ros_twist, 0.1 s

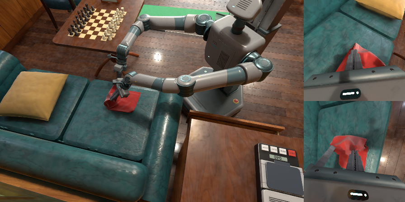R 753 -316 575, 44 19 -88, -63 -63 -45, 2. L 844 -224 570, 60 -24 -76, -13 -97 21, 2. Camera 885 471 1604, -22 -44 -87, -85 52 -5

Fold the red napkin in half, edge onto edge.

right_twist: {linear: {x: -0.055, y: 0.056, z: -0.125}, angular: {x: 0.00, y: 0.00, z: 0.00}}
right_gripper: {position: 0.000}
left_twist: {linear: {x: -0.040, y: 0.046, z: -0.111}, angular: {x: 0.22, y: 0.29, z: 0.00}}
left_gripper: {position: 0.000}
